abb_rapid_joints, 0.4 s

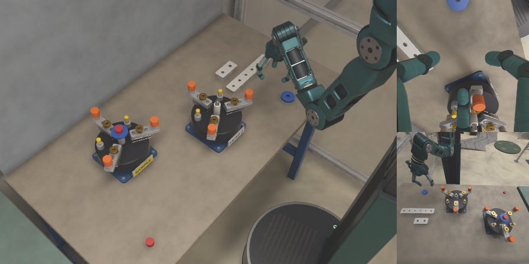R joints 32 9 117 -24 -92 -148, 374 -236 181, 1 1 -100, -31 95 0, 71, tips 0 -44 152, 38 22 152, -38 22 152. Torso joints 807. Camera 120 824 1221, 28 -53 -80, -88 -48 1
MoveAbsJ [32.2,8.7,116.6,-23.9,-92.3,-148.2], vmax, fine, tool0;
g_MoveTo 71.4;
Set_thumb [0.0,-44.5,152.2];
Set_index [37.9,21.9,152.2];
Set_middle [-38.0,21.9,152.2];
Set_torso [807.2];

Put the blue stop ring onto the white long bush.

MoveAbsJ [42.5,7.5,108.4,-23.4,-83.2,-145.8], vmax, fine, tool0;
g_MoveTo 71.5;
Set_thumb [0.0,-44.6,152.2];
Set_index [38.0,22.0,152.2];
Set_middle [-37.9,22.0,152.0];
